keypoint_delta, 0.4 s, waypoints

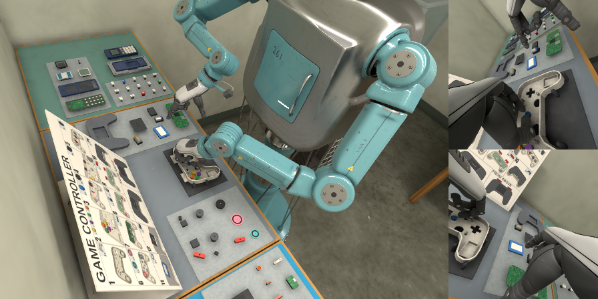R -22 687 718, 0 100 -1, -97 0 -23, 72, tips 15 -12 123, 15 105 124, 6 44 74. L 0 734 551, 0 100 0, 91 0 -42, 3, tips 17 -33 106, 18 -58 108, 7 -43 71. Base. Camera 756, 12 76 64, 99 -15 0

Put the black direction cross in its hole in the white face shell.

R499500500501499501501499499t500500500i500500500m500500500 L501498499503500499495500502t500499500i499497500m499500503 B500500500
